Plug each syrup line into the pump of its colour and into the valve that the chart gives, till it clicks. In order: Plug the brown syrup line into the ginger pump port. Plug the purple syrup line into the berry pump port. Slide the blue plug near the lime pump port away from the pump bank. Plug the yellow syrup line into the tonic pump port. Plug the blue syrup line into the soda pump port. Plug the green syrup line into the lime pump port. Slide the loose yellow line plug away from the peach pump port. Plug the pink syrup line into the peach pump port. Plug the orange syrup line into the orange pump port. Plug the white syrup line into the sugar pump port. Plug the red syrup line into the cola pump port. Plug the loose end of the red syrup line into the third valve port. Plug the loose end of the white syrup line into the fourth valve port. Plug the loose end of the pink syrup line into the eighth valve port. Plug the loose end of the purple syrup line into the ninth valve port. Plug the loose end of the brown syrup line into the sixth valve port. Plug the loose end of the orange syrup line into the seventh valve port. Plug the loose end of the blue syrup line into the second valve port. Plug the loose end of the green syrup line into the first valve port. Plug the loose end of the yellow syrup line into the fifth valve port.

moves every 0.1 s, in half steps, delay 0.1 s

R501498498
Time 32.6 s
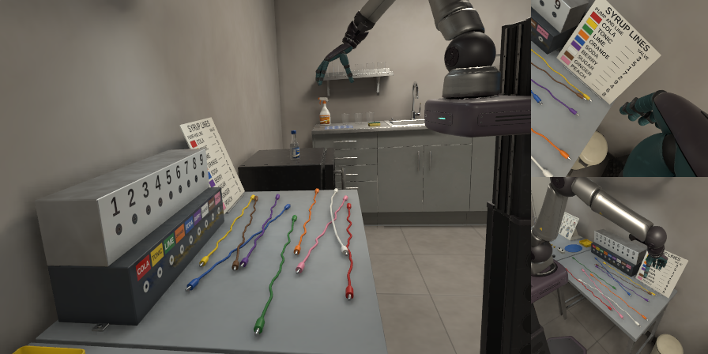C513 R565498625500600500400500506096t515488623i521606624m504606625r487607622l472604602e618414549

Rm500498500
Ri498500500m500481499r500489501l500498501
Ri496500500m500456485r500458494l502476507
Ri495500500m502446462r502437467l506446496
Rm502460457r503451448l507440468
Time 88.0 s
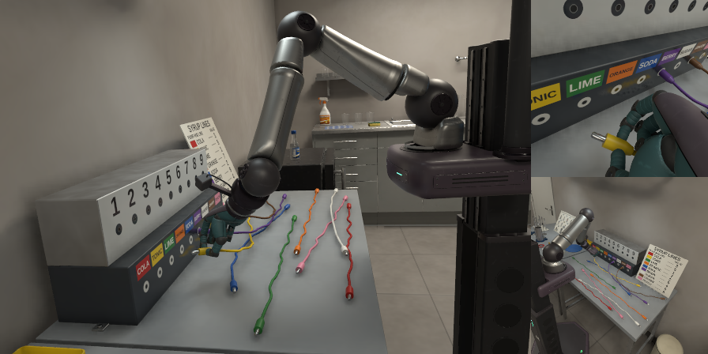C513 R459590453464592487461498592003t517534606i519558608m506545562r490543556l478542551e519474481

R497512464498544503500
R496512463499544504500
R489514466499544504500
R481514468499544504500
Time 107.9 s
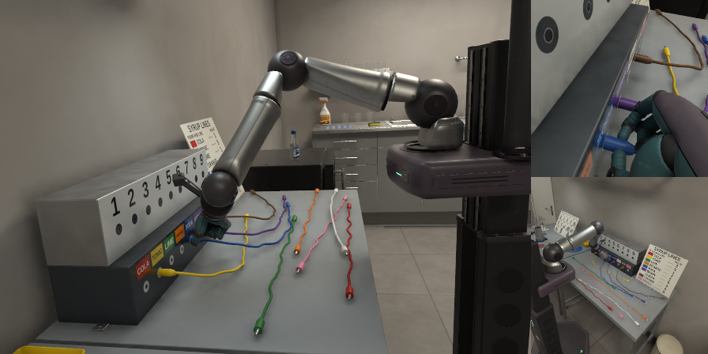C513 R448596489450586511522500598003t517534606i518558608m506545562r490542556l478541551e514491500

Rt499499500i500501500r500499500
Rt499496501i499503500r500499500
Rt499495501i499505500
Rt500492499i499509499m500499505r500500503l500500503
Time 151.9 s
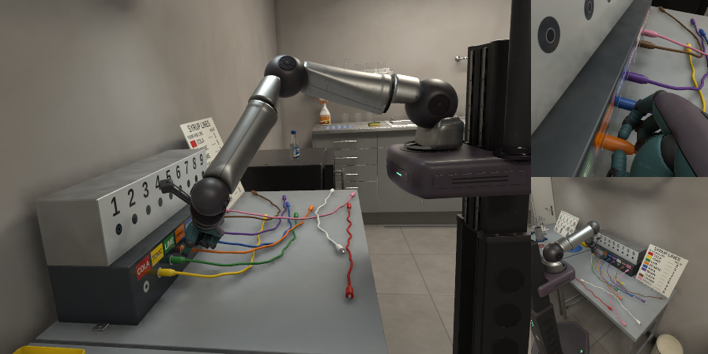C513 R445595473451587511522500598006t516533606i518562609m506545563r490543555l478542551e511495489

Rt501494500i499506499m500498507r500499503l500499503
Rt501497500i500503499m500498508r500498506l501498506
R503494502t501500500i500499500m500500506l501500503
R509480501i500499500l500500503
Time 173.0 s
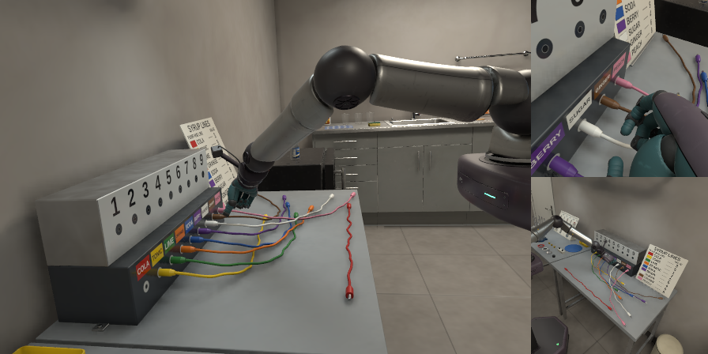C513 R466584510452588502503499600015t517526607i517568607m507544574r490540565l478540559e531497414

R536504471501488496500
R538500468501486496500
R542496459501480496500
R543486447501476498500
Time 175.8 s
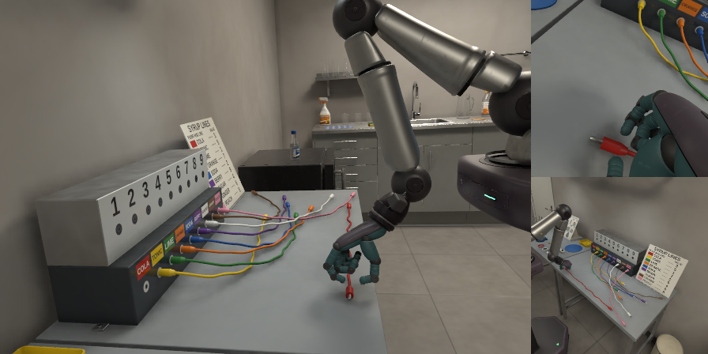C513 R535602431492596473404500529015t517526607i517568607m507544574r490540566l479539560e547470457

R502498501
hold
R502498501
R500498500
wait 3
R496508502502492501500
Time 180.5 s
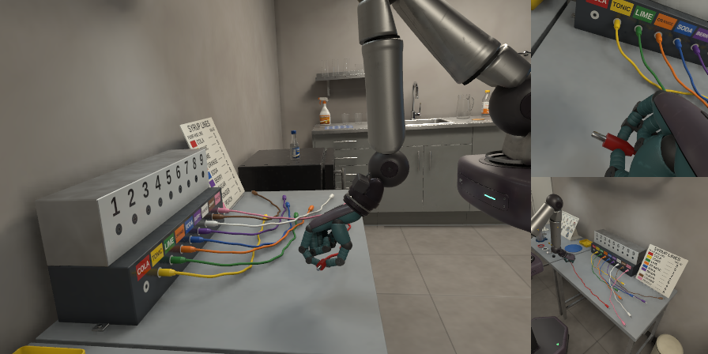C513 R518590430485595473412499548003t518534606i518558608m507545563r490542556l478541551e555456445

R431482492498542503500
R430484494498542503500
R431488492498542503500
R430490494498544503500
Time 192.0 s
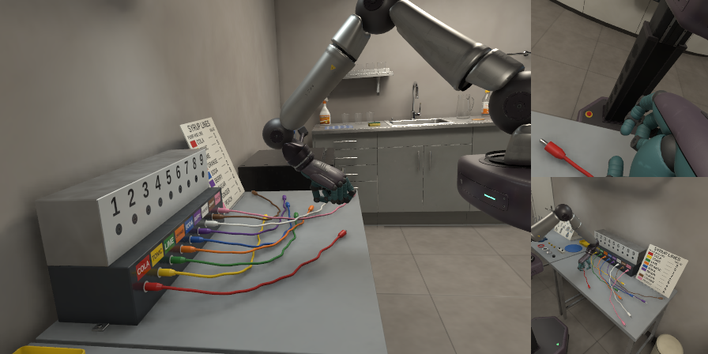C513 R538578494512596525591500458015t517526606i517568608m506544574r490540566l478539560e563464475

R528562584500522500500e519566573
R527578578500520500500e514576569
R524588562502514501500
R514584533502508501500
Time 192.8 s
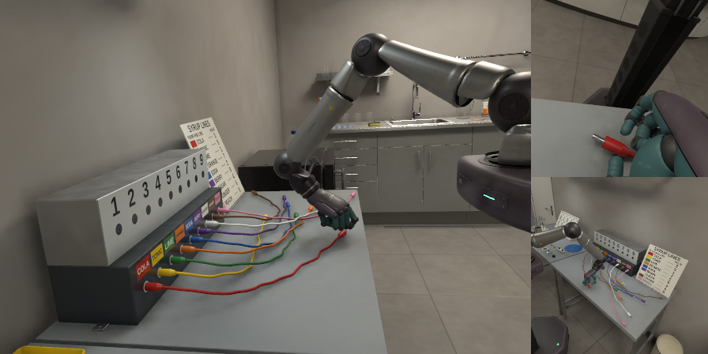C513 R544602511516596523583500445015t517526606i517568608m506544574r490540566l478539560e564486493

hold
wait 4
R499498497
hold
hold
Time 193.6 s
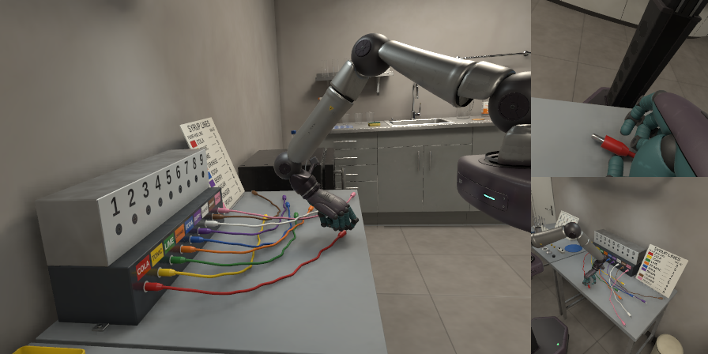C513 R544602511515596523583500445015t517526606i517568608m506544574r490540566l478539560e564486493

hold
R508512496
R513522492499502502500
R513530492
R508526496
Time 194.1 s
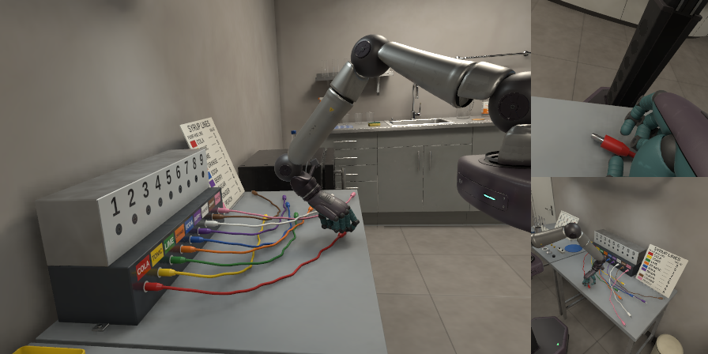C513 R545604510515596523583500445015t517526606i517568608m506544574r490540566l478539560e564487493

R504518498
hold
hold
Rt500505500i500495500
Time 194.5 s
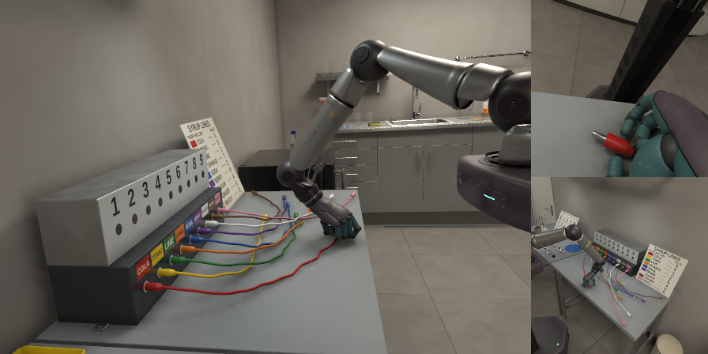C513 R545608510515596522583500444015t517526606i517568608m506544574r490540566l478539560e563490494

hold
Ri501495500
Ri501495500
Ri501495500
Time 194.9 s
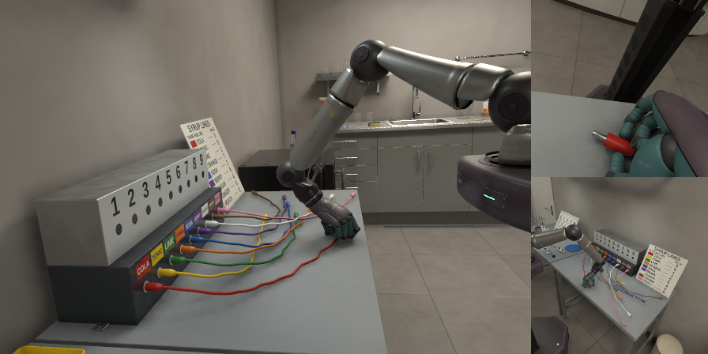C513 R545608510515596522583500444008t517531606i518563608m506544574r490540566l478539560e563490494

Rt500502500i500495500
R501494498t501501500i499500500
R501474498t501505497i501495497m500500499r500500499l500500499
R503452499t502512493i503488492m500500497r500500497l501500497
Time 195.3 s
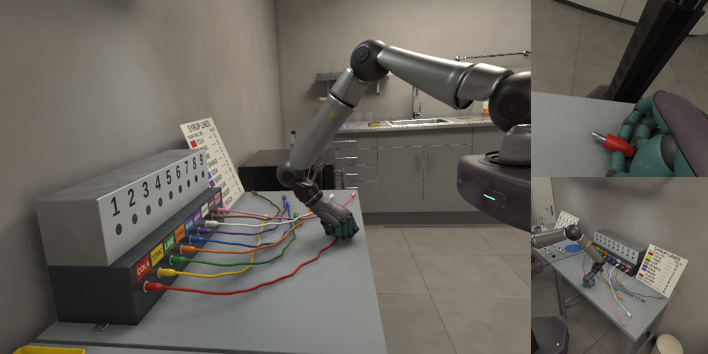C513 R545607510515596522583500444005t517531607i518560608m506544574r490540566l478539560e563490494

R503440499t502517491i504483490
R503444499t502515492i502485491m500500497r500500497l501501497
R504464498t502517492i502484491m500500497r500500497
R503482499m500500497l500500498
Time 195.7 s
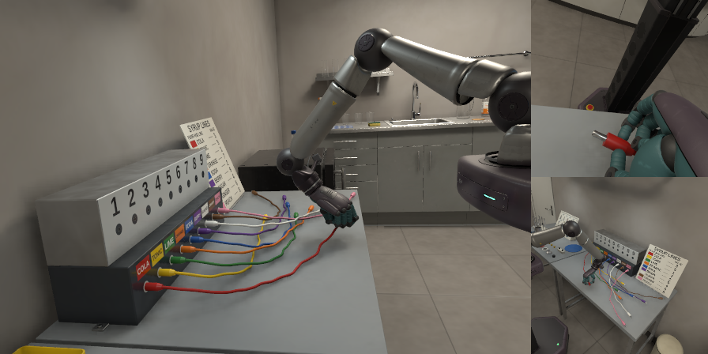C513 R545598510515596523583500444002t518534605i519558607m507544571r490540563l479540556e566483493

R501494498i503483490m500500497r500500497l500500498
R501498498m500500497l500500498
Rm500500497r500501497l500501498
hold
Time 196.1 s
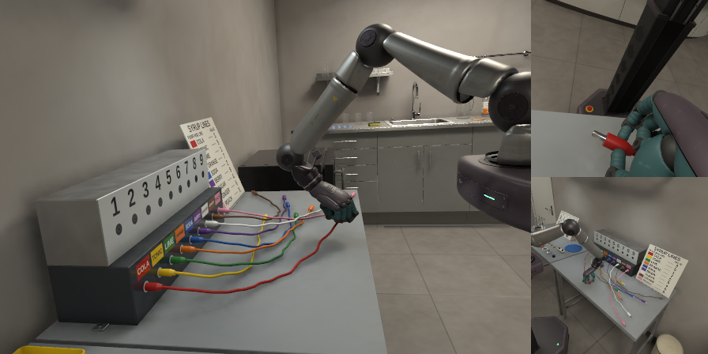C513 R545596510515596522583500444002t518534606i518558608m507544567r491540559l479540554e567481492

R494492494501494498500m500500497l500501498
R478480486501486498500m500501498r499501498
R460466473503476499500
R444454465503466499500
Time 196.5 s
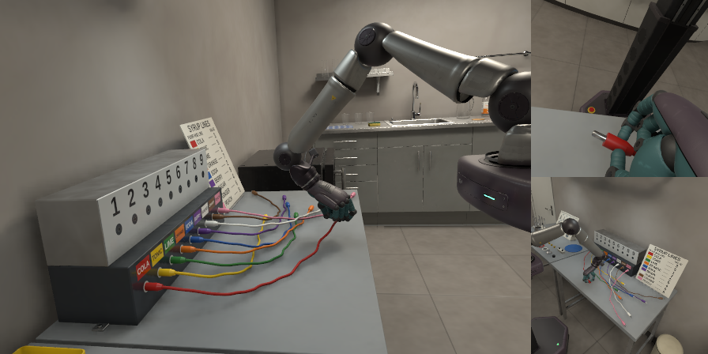C513 R543594509515596524586500449002t518534606i518558608m507544564r490542556l478541551e566481491

R436448459503460499500
R432446457504458498500
R432448457506458499500
R432452454504456501500
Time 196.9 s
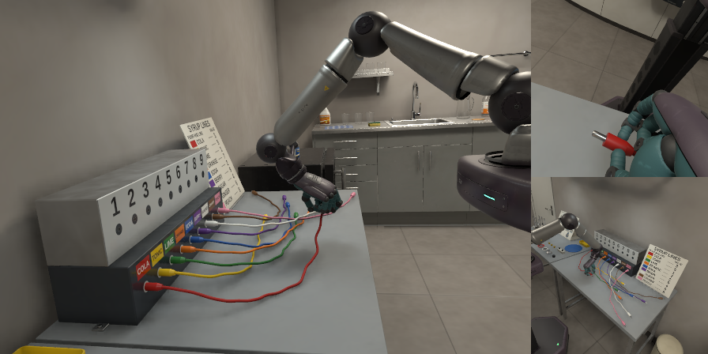C513 R531585502509595528596500471003t518534606i518558608m507545563r490542556l478541551e561476483

R432458454504456501500
R432462454504456501500
R431466456504458501500
R430468458503458502500
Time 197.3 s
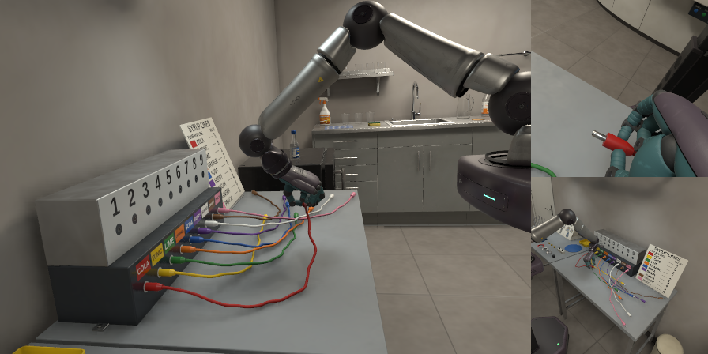C513 R518578494500595532600500499003t518534606i518558608m507545563r490542556l478541551e556472475

R430474458503456502500
R430476458503456502500
R430480458503456502500
R430482458503458502500
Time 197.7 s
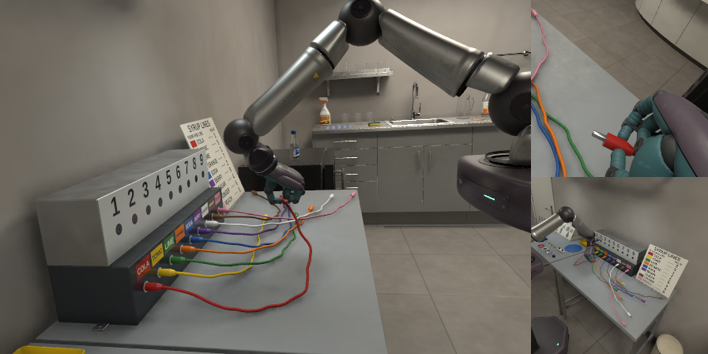C513 R504573486490594533597501526003t517534606i518558608m507545563r490542556l478541551e552471467

R430486458503458502500
R430488458505456503500
R430488458505456503500
R430488458503456502500
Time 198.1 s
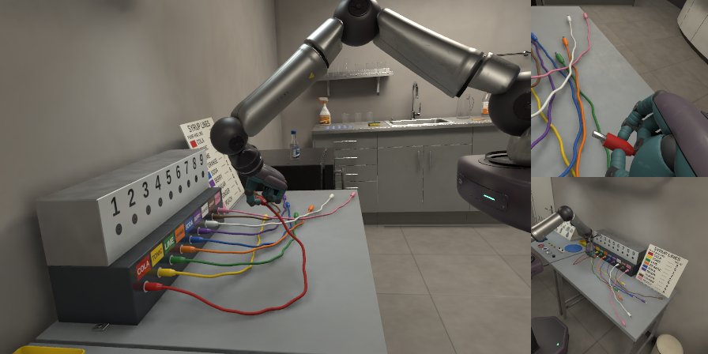C513 R490571479480593531586501551003t517534606i518558608m507545563r490542556l478541551e548471461

R430488458502458504500
R429488459502458504500
R429488459504456505500
R430488460505456503500
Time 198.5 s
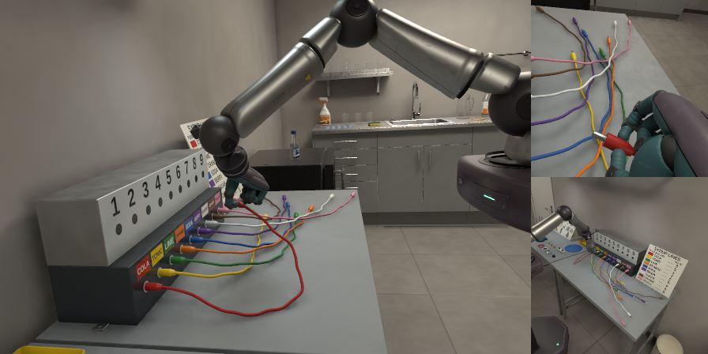C513 R477569471471592526569502572003t517534606i518558608m507545563r490542556l478541551e545472455

R429488459505456503500
R429488459502458504500
R425490462502458504500
R420492465502458504500
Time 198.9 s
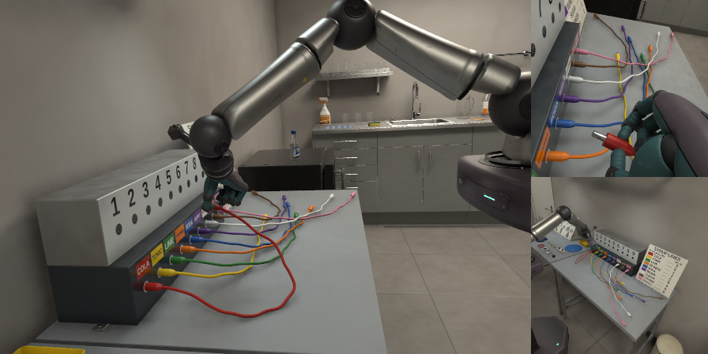C513 R463567463463591519547501588003t517534606i518558608m507545563r490542556l478541551e542474450

R411498474502460504500i504483488m500500499r500501500
R408502486502466504500
R417508498501476503500
R431510506501484503500
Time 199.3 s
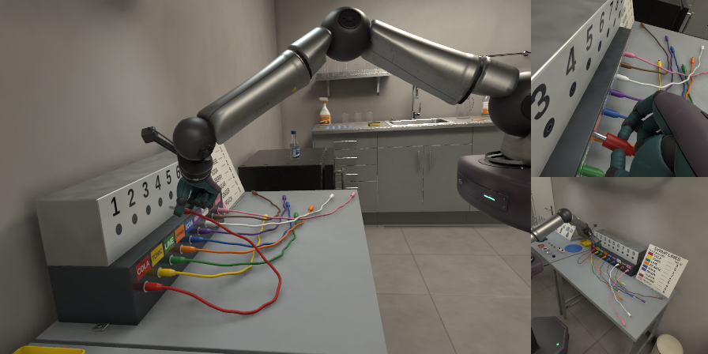C513 R446567458459590511525500597003t517534606i518558608m507545563r490542556l478541551e539479448

R453510509
hold
hold
hold
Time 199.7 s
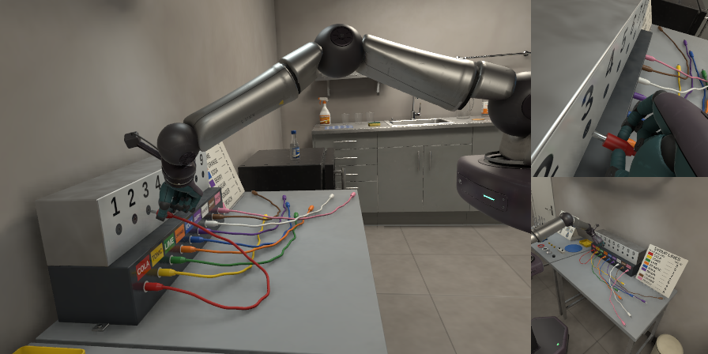C513 R438569459458590509520500598003t517534606i518558608m507545563r490542556l478541551e535487446

hold
R502498501
hold
R496496502
R492494504
R489494505
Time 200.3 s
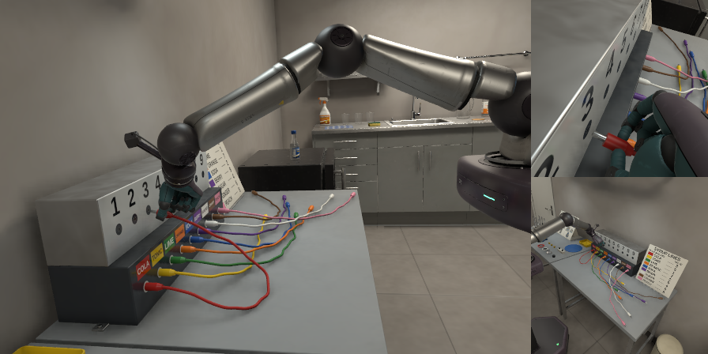C513 R437568459457590509520500598003t517534606i518558608m507545563r490542556l478541551e535487446

R492494504
R496490502
R497488501
R497486501
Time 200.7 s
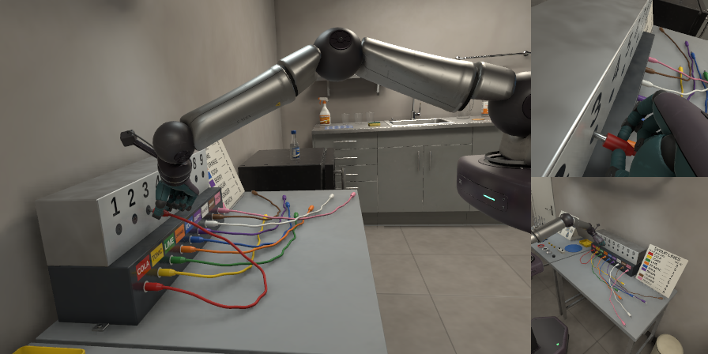C513 R436567460457590509520500598003t517534606i518558608m507545563r490542556l478541551e534488446

R494486501500502500500
hold
hold
hold
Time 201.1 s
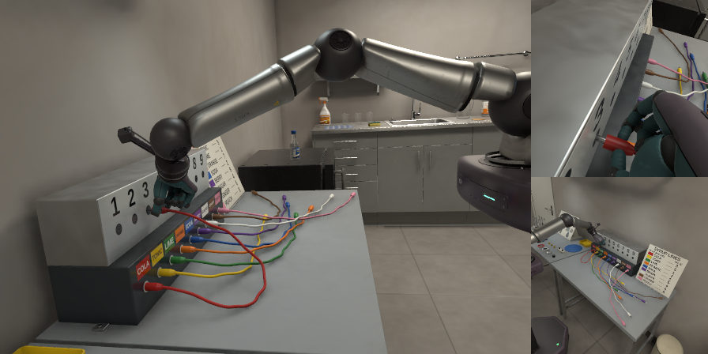C513 R435566460458590509521500598003t517534606i518558608m507545563r490542556l478541551e534489445

R494494501502506501500
R489494502502510501500
R484494502502512501500
R485494504501514503500
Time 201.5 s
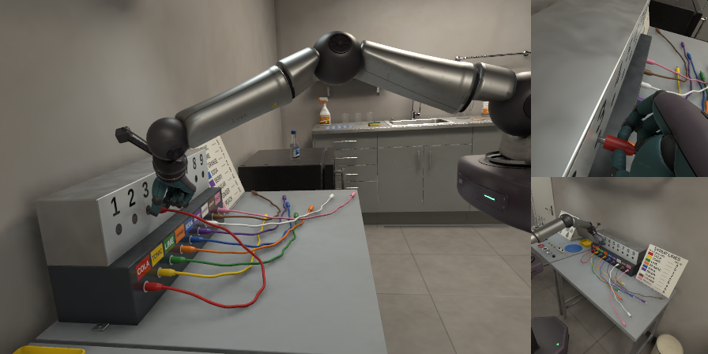C513 R434566460458590511524499597003t517534606i518558608m507545563r490542556l478541551e533491444

R482494505499512504500
R481494507501512506500
R481494507501510506500
R485494504503506507500
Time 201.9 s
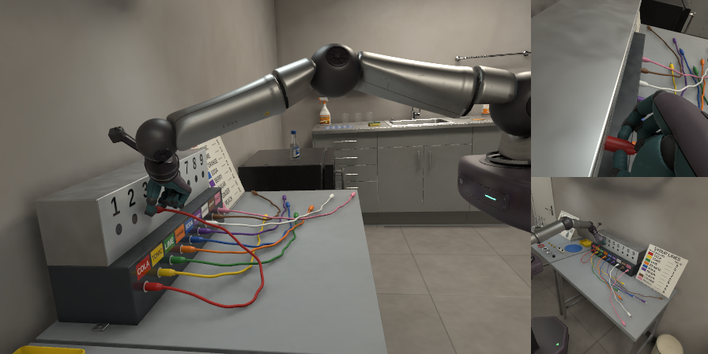C513 R432566460458590514531500595003t514534606i518559608m507545563r490542556l478541551e531497440

R487494506502502508500
R489496505502500508500
R495496504502490508500
R502496504503480507500
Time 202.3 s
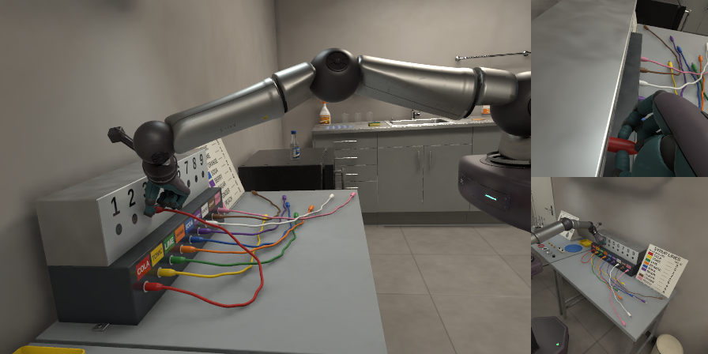C513 R431566460455588516534500594002t513535605i518559608m507545563r490542556l478541551e530498439

R503496502502482504500
hold
Rt505516490i504483489
hold
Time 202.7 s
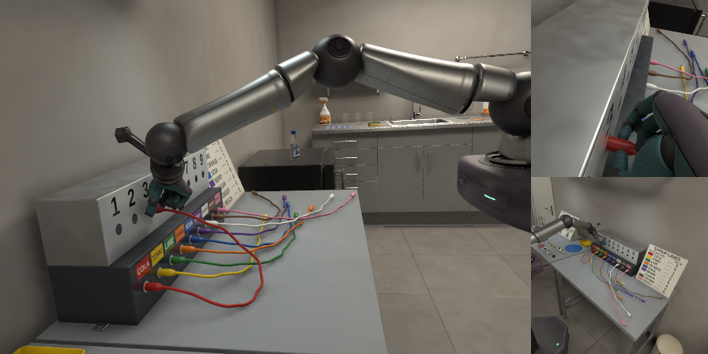C513 R431566460452586513525499597003t514534606i518559608m507545563r490542556l478541551e533492443

hold
R503496502500494500500
R504496501500490500500
R506496502
R504496501t503513494i503486493
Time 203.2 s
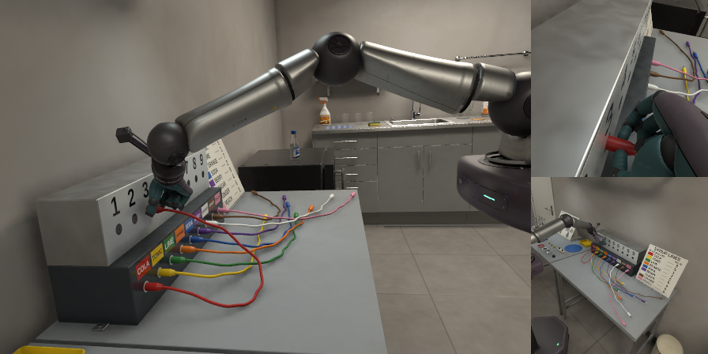C513 R431566460451587512522499597003t515534606i518559608m507545563r490542556l478541551e533490444

Rt500505498i501495498
Rt499499500i500501500
Rt500497499i500503499
Rt500495499i500505499
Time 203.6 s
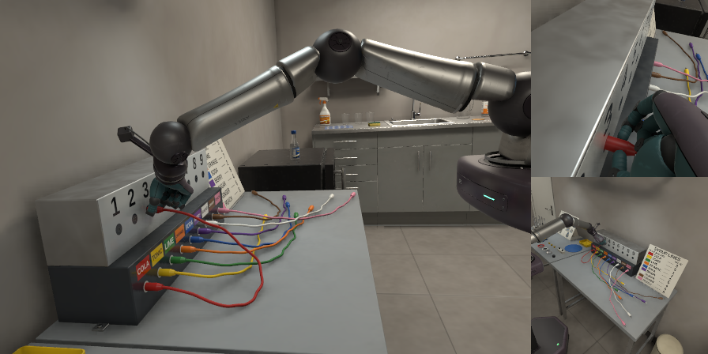C513 R432565460451587511521499598004t515533607i518559608m507545563r490542556l478541551e534489444

Rt501492499i499508499m500499505r500500503l500499501
Rt501495501m500498507r500499504l500498505
Ri499503500m500499509r500498507l500499504
R504496501t501500501l500499503
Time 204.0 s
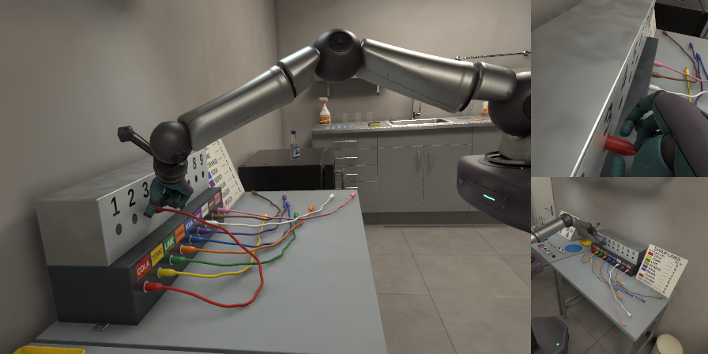C513 R432565460451587511521499598015t516526606i517567607m507543567r490542559l478540553e534489444

R516474498m500501504r500501503l501500502
R531452497r500500502
R560438492r500500502l501500502
R588444487l500500502e553402511
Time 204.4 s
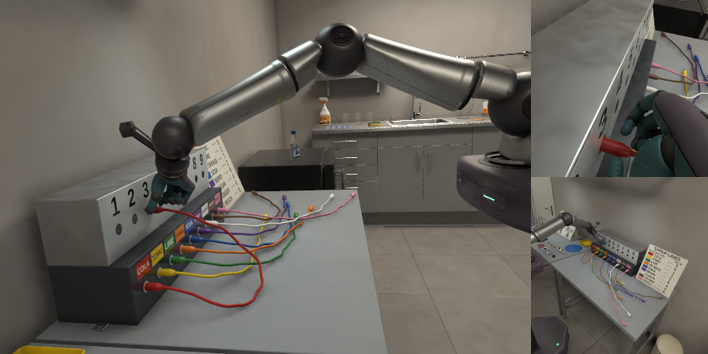C513 R434562460451586511521499598015t517526607i517568607m507544573r490541564l479540557e535485445

R610460483r500499501
R623476479l500500502
R627486479m500500501
R628488478
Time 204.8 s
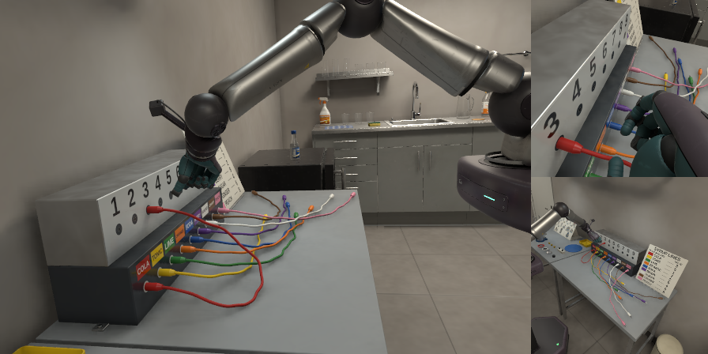C513 R451554457451586511521499598015t517526607i517568607m507544574r490540566l479539559e546467447

R628490478
R628490475
R627490476
R627490476
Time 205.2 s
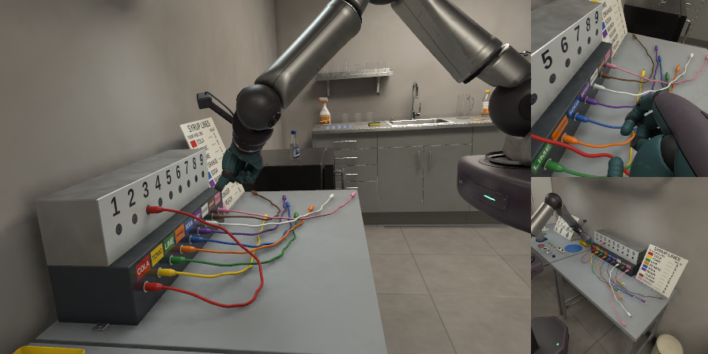C513 R474552452450586511521499598015t517526607i517568607m507544574r490540566l479539560e559453447

R625488478
R621488478
R603490480
R578492485
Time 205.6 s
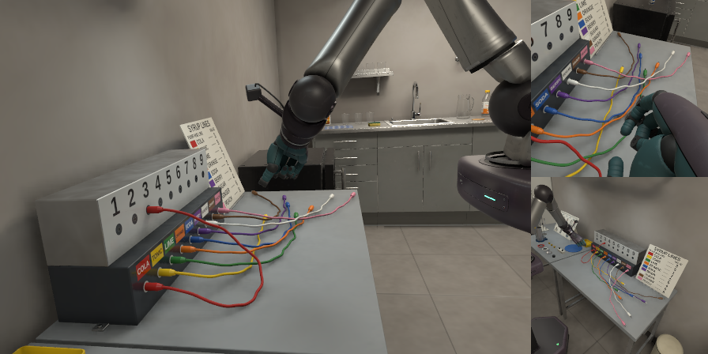C513 R497550448451586511521499598015t517526607i517568607m507544574r490540566l479539560e572443444

R544496491
R521498497
R507500500
hold
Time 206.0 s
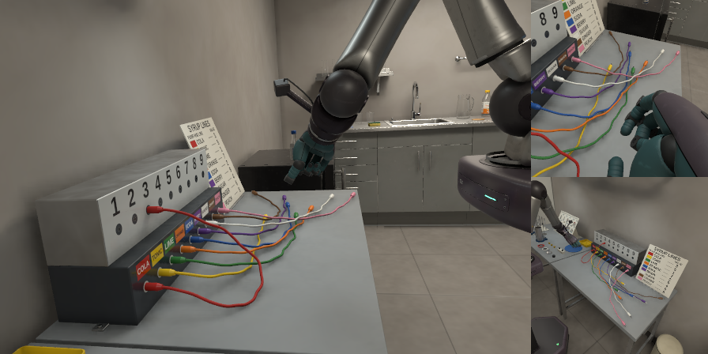C513 R507549446451586511521499598015t517526607i517568607m507544574r490540566l479539560e578439442

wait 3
R503498502
hold
R502498504
hold
hold
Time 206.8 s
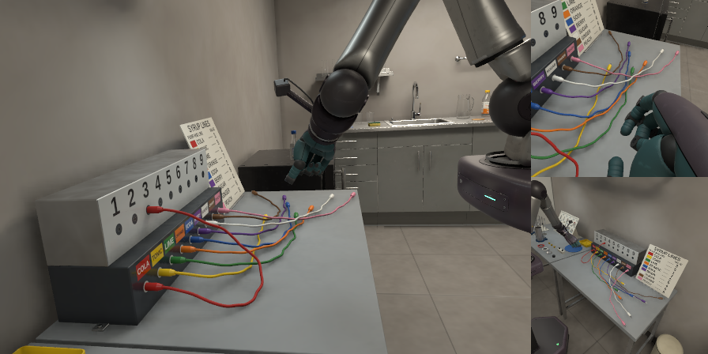C513 R507549446451587511521499598015t517526607i517568607m507544574r490540566l479539560e578439442

hold
hold
B503495500
B508486500
B515476500
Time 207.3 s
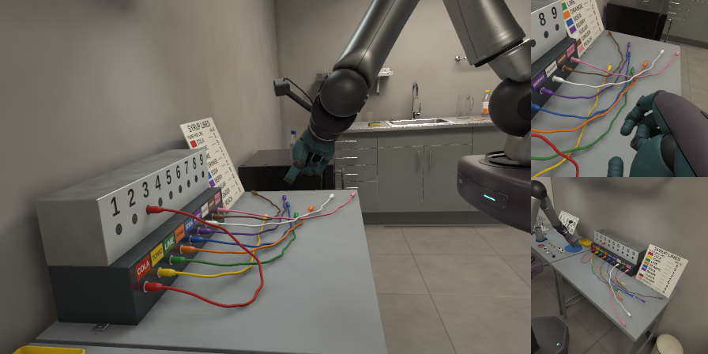C513 R507549447451586511521499598015t517526607i517568607m507544574r490540566l479539560e578439443

R500500507500500500500 B520467500
B525459500
B528453500
B531448500
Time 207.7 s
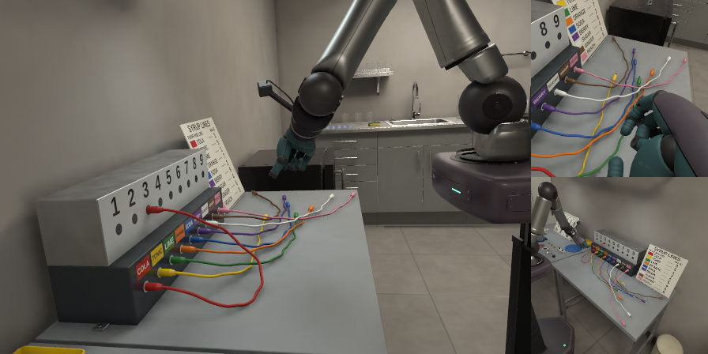C513 R498549464451586511521499598015t517526607i517568607m507544574r490540566l479539560e570439457

R502500501 B533445500
B534444500
B534445500
B533447500
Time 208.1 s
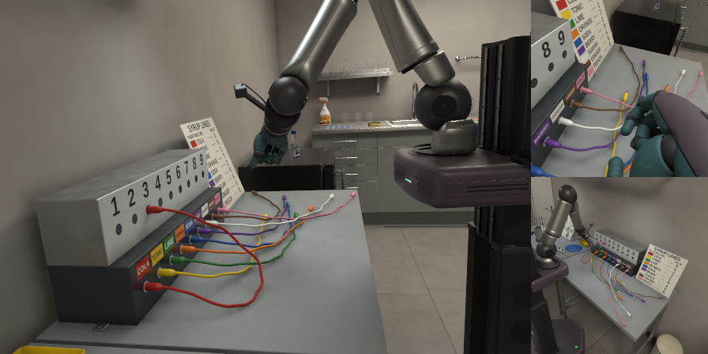C513 R485549489451587511521499598015t517526607i517568607m507544574r490540566l479539560e558439481

B530450500
B526456500
B522463500
B518471500
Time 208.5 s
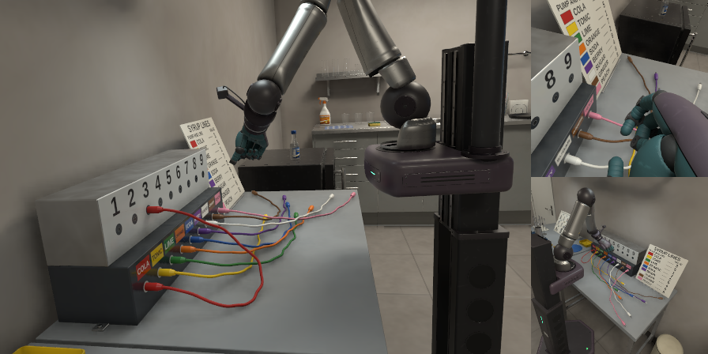C513 R474549511451587511521499598015t517526607i517568607m507544574r490540566l479539560e546439504

B512480500
B506491500
hold
hold
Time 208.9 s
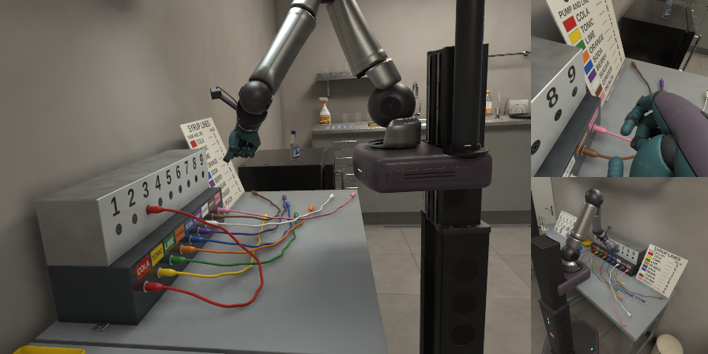C513 R470549519451587511521499598015t517526607i517568607m507544574r490540566l479539560e541439513

hold
hold
hold
hold
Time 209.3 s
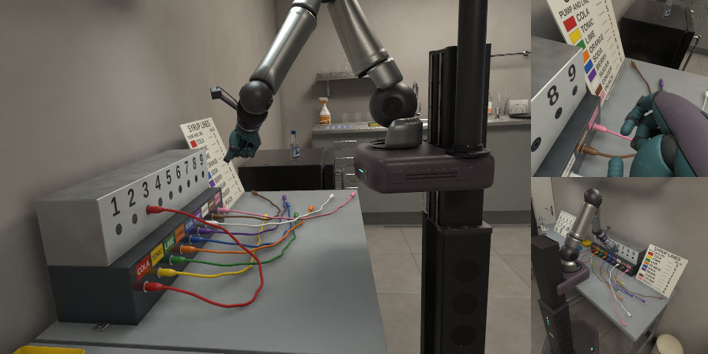C513 R470549518451587511521499598015t517526607i517568607m507544574r490540566l479539560e541439513

hold
R518506519498508499500
R537512542497518498500
R559520566497530498500
R572526580495536497500
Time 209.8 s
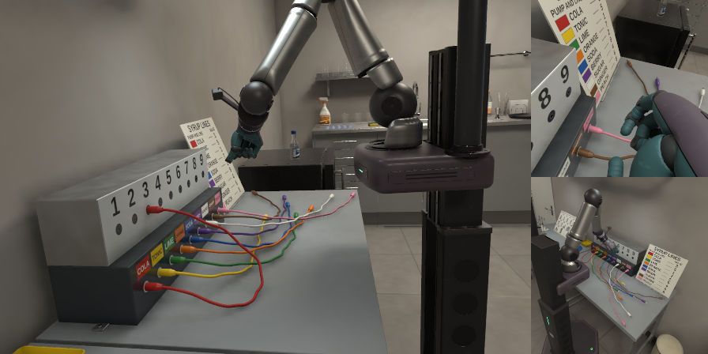C513 R473550521452587513525499597015t517526607i517568607m507544574r490540566l479539560e541439514

R579530587495540497500
R581530588495540497500
R581530588495542497500
R581530588493542496500
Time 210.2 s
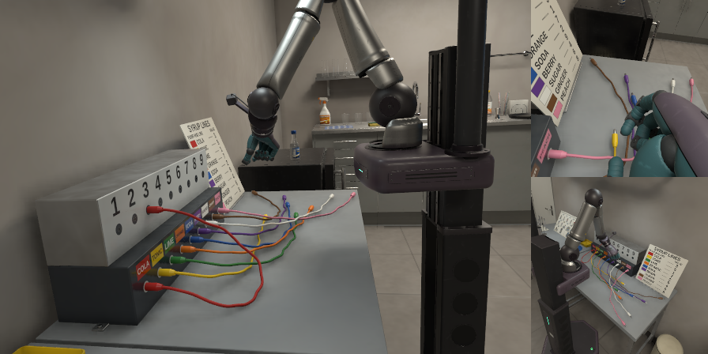C513 R486555536458588521547502588015t517526607i517568607m507544574r490540566l479539560e543439517

R582528586493542496500
R584528587493540496500
R584528587495540497500
R581528591495542497500
